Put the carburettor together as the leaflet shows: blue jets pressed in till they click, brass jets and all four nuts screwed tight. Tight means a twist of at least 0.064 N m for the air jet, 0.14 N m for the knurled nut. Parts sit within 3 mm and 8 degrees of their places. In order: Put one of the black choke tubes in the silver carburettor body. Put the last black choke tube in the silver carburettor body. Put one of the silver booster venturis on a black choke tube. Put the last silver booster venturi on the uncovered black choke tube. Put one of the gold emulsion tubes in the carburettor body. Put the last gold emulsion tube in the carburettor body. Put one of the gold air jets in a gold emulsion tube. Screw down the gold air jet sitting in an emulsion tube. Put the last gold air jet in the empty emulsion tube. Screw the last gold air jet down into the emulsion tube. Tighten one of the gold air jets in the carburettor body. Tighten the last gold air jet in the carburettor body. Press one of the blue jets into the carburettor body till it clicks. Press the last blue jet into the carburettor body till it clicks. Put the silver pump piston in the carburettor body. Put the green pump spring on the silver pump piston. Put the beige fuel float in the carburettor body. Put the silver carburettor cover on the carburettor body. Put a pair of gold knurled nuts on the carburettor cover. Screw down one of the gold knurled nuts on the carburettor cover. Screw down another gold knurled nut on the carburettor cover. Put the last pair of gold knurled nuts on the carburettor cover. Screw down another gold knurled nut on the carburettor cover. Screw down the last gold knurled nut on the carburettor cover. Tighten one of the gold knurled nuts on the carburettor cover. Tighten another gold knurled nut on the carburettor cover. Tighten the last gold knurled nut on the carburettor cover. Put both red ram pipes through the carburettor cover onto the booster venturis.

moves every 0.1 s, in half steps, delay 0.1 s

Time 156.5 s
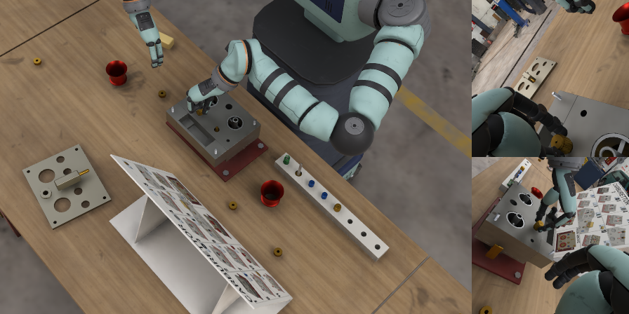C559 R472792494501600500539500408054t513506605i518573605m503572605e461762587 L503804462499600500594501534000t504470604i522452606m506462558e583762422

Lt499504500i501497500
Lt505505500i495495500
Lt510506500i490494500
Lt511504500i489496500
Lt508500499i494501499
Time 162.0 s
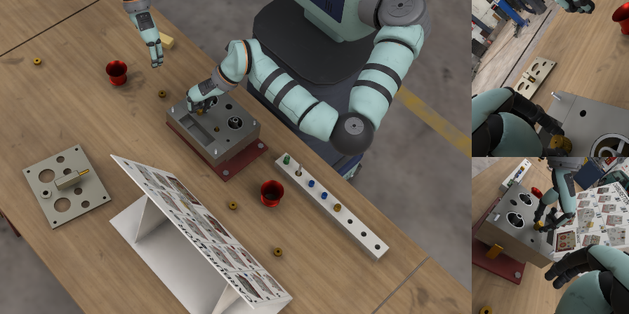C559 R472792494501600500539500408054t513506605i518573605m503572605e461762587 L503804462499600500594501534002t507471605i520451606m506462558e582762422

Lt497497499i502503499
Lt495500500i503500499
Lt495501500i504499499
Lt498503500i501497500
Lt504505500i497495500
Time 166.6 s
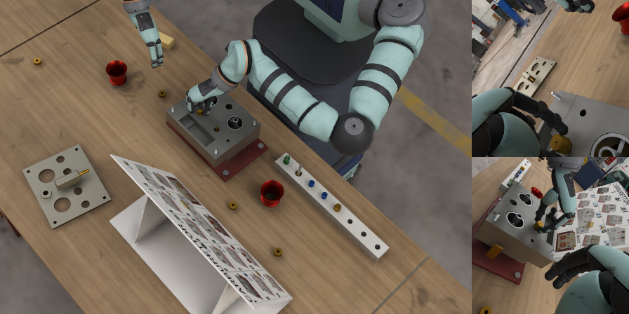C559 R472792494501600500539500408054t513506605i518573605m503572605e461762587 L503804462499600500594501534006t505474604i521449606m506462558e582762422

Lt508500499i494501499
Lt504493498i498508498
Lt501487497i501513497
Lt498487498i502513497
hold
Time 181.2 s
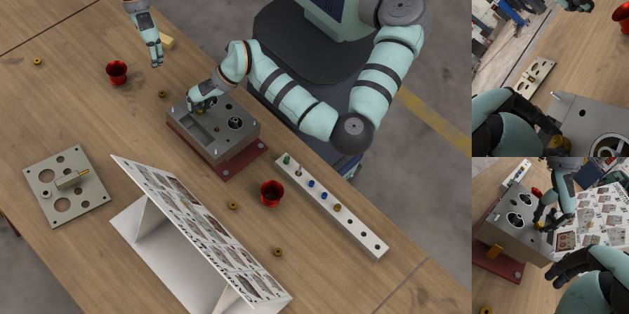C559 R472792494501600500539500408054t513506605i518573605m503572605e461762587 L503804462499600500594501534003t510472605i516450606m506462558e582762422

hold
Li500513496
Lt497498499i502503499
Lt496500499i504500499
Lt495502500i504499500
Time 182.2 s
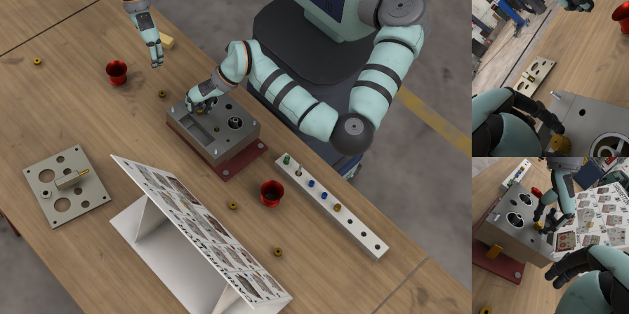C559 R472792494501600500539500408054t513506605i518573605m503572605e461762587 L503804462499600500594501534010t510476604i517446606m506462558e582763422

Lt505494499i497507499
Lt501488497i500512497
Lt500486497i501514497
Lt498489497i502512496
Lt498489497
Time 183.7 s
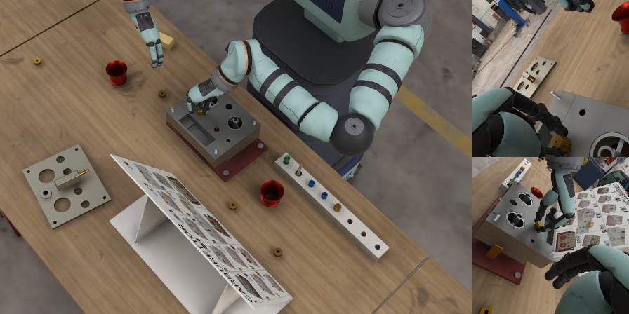C559 R472792494501600500539500408054t513506605i518573605m503572605e461762586 L503804462499600500594501534000t503470604i523452606m506462558e582763422

Lt501505500i499496500
Lt507506500i493494500
Lt511506500i489495500
Lt510502500i491498500
Lt506497499i495503499
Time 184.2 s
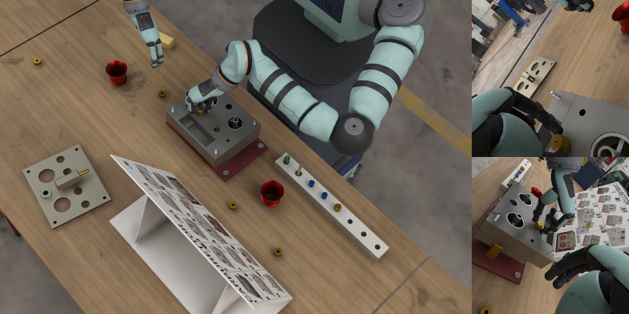C559 R472792494501600500539500408054t513506605i518573605m503572605e461762587 L503804462499600500594501534010t511476604i515446606m506462558e582763422

Lt503490498i500510498
Lt501486497i501514497
Lt498488497i502513497
hold
hold
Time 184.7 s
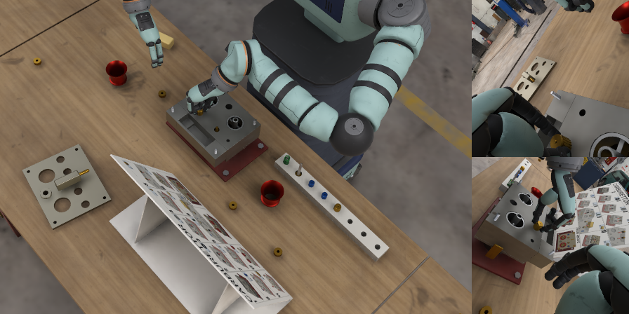C559 R472792494501600500539500408054t513506605i518573605m503572605e461762587 L503804462499600500594501534004t512473604i513450606m506462558e582763422

Lt499488497i503512496
Lt499487497
Lt499486497i503513496
Lt499486497
hold
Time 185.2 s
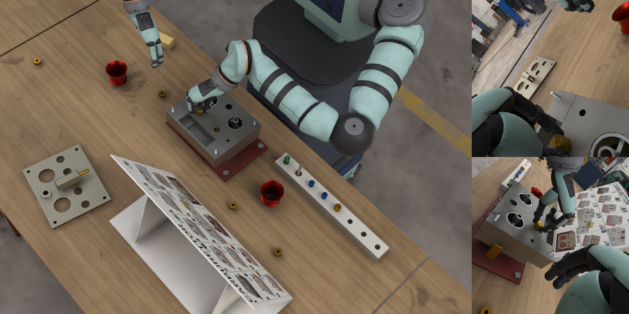C559 R472792494501600500539500408054t513506605i518573605m503572605e461762587 L503804462499600500594501534002t509471605i518451606m506462558e582762422

Lt501486497i500513495
Lt496498499i503503499
Lt495500499i505500499
Lt496502500i504499500
Lt499504500i500497500
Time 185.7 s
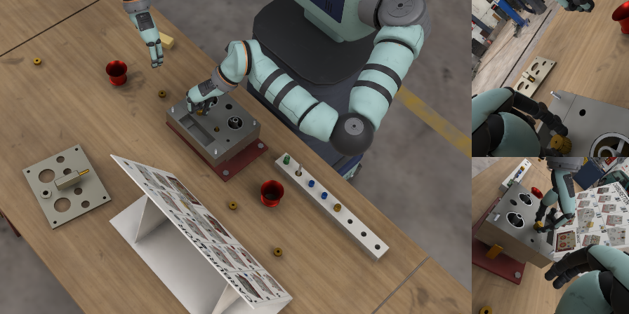C559 R472792494501600500539500408054t513506605i518573605m503572605e461762586 L503805462499600500594501534001t502471604i524452605m506462558e582763422

Lt505506500i495495500
Lt510506500i490494500
Lt511504500i490496500
Lt508499500i494501500
Lt504492498i498508498
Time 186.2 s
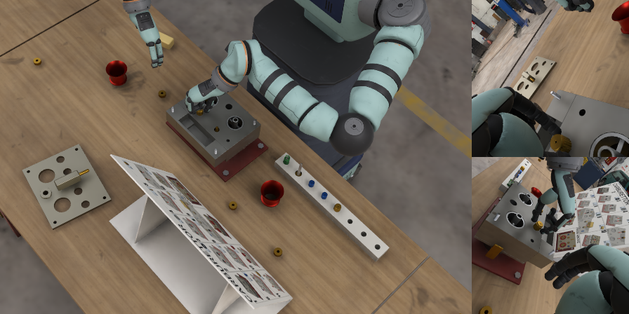C559 R472792494501600500539500408054t513506605i518573605m503572605e461762587 L503804462499600500594501534010t513477604i514446606m506462558e582763422

Lt501487497i501513497
Lt498487497i502513497
Li502512497
Li502512496
hold
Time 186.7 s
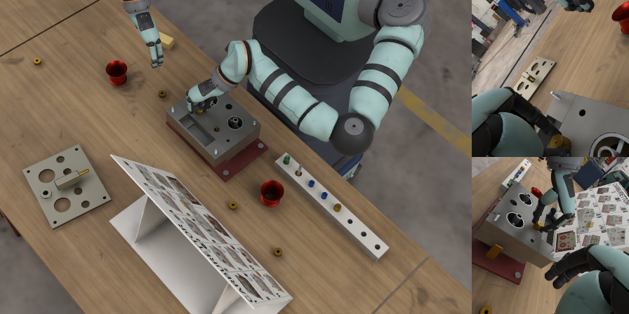C559 R472792494501600500539500408054t513506605i518573605m503572605e461762587 L503804462499600500594501534004t512473604i514450606m506462558e582763422

Lt499488497i503512496
Lt498487497i503512496
hold
Lt499486496i501513495
hold
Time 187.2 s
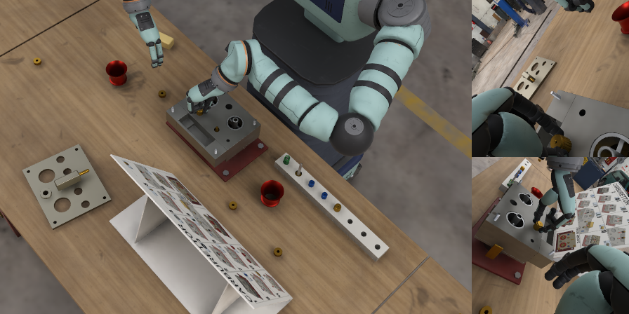C559 R472792494501600500539500408054t513506605i518573605m503572605e461762587 L503804462499600500594501534003t509472605i517450606m506462558e582762422

Lt497498499i503503499
Lt496500500i504500500
Lt496502500i505498500
Lt498503500i502498500
Lt502504500i497496500
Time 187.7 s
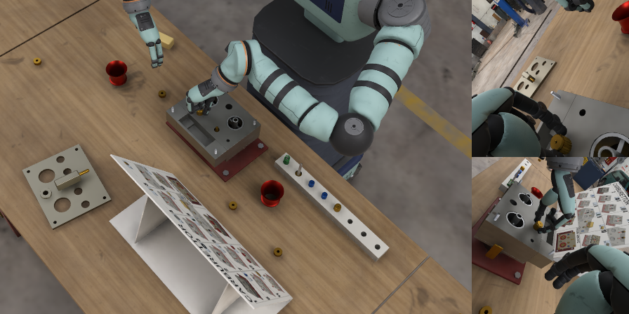C559 R472792494501600500539500408054t513506605i518573605m503572605e461762586 L503804462499600500594501534004t504473604i523450606m506462558e582763422

Lt507504500i493496500
Lt510503500i491497500
Lt508501500i493500500
Lt505495499i497505499
Lt502489498i501511498
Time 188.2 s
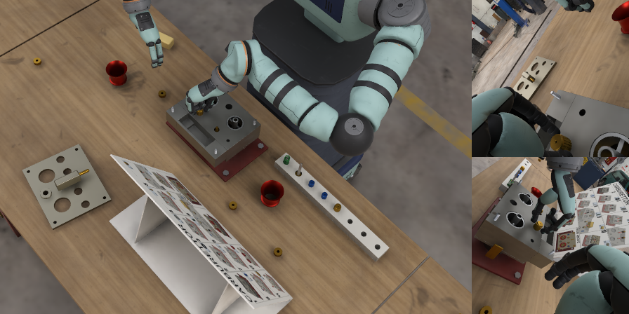C559 R472792494501600500539500408054t513506605i518573605m503572605e461762587 L503804462499600500594501534008t514476604i513447606m506462558e582763422

Lt501486497i502514497
Lt498489497i502512496
Lt498489497
Lt498489497i502512496
hold
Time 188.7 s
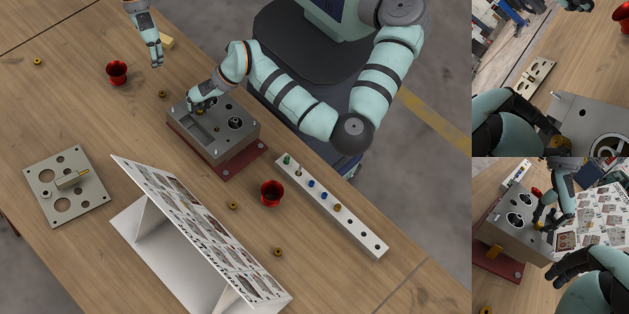C559 R472792494501600500539500408054t513506605i518573605m503572605e461762587 L503804462499600500594501534004t512473604i514450606m506462558e582763422

Lt499488496
L504498500i502512496
hold
Lt499488497
hold
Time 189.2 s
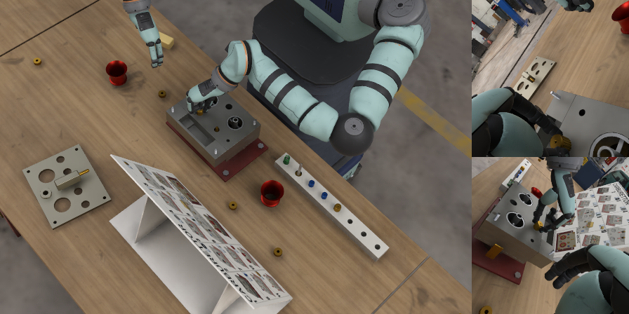C559 R472792494501600500539500408054t513506605i518573605m503572605e461762587 L503804462499600500594501534003t511472604i515450606m506462558e583763422

Lt499501500i501500499
Lt498504500i502497500
Lt499505500i502496500
Lt500503500i500497500
Lt503502500i497498500
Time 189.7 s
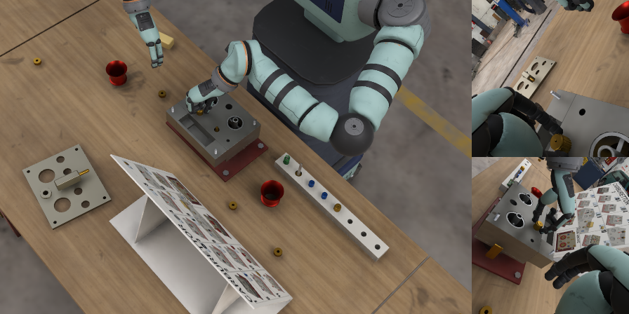C559 R472792494501600500539500408054t513506605i518573605m503572605e461762586 L503805462499600500594501534009t509476604i517446606m506462558e583763422

Lt505501500i495499500
Lt505501500
Lt503497499i498504499
Lt502491498i501510498
Lt500486497i502514497
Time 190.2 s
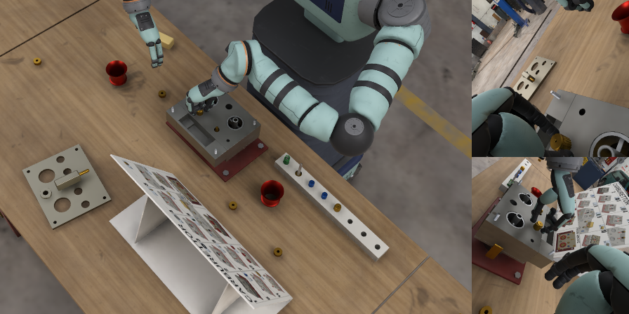C559 R472792494501600500539500408054t513506605i518573605m503572605e461762587 L503805462499600500594501534007t514474604i513448605m506462558e583763422

Lt498488497i502513496
hold
Li502512496
Lt499489497
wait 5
Lt501500500i501501500
Lt500503500i501498500
Lt500505500i501496500
hold
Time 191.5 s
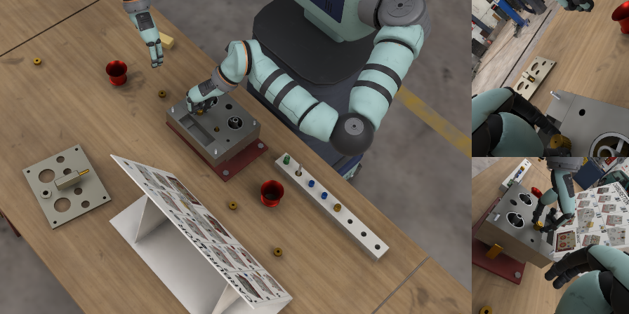C559 R472792494501600500539500408054t513506605i518573605m503572605e461762587 L503805462499600500594501534007t512474604i514448606m506462558e583763422

Lt501502500i499498500
Lt502501500
hold
Lt502498500i500502500
Lt501493499i501507499
Lt500487497i501513497
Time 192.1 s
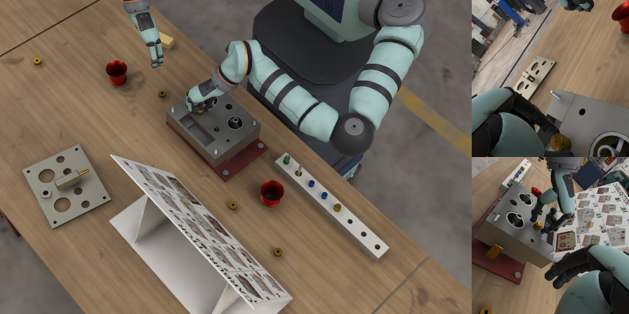C559 R472792494501600500539500408054t513506605i518573605m503572605e461762587 L503805462499600500594501534008t514475604i513447606m506462558e583763422

Lt500486497i502514496
Lt498489497
hold
hold
hold
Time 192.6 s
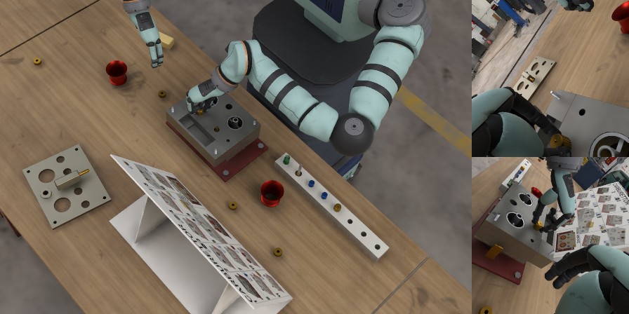C559 R472792494501600500539500408054t513506605i518573605m503572605e461762587 L503805462499600500594501534004t513473604i514449606m506462558e583763422

hold
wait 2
Lt499489497
hold
Lt501492498i500509498
Lt501500499i499501499
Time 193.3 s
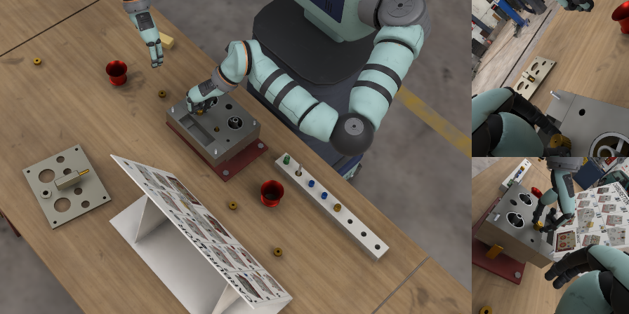C559 R472792494501600500539500408054t513506605i518573605m503572605e461762587 L503805462499600500594501534004t513472604i514449606m506462558e583763422

Lt501505500i499496500
hold
hold
hold
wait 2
Lm500500501
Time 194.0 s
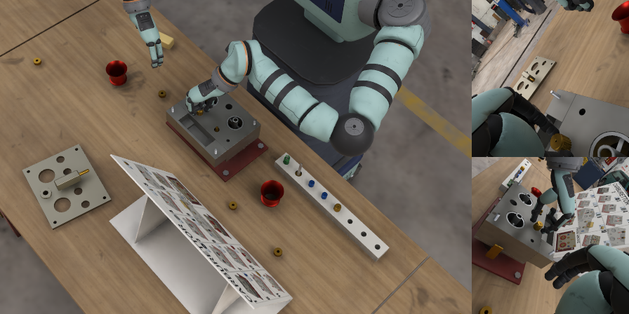C559 R472792494501600500539500408054t513506605i518573605m503572605e461762587 L503805462499600500594501534011t513477604i513445606m506462559e583763422

Lt499500500m500501503
hold
Lt499496500i500507499m500501503
hold
Lt500496500i501506500
Lt500496500i500501500
Lt501499500i501504499
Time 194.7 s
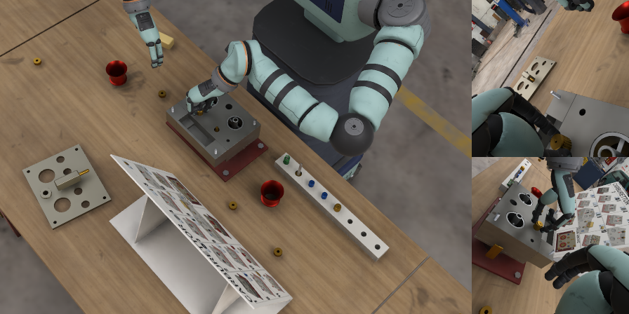C559 R472792494501600500539500408054t513506605i518573605m503572605e461762587 L503805462499600500594501534005t512474605i513448606m506464562e583763422

Lt501495498i501508497m500500498
Lt501492497i502512496m500500497
hold
Lt501491498m500500497
Lm500500497
hold
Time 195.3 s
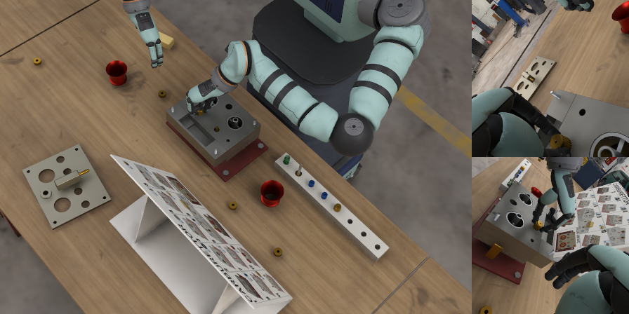C559 R472792494501600500539500408054t513506605i518573605m503572605e461762587 L503805462499600500594501534004t513473604i513450606m506463558e583763422

Lm500500497
hold
hold
Lm500500498
hold
hold
Lm500499498
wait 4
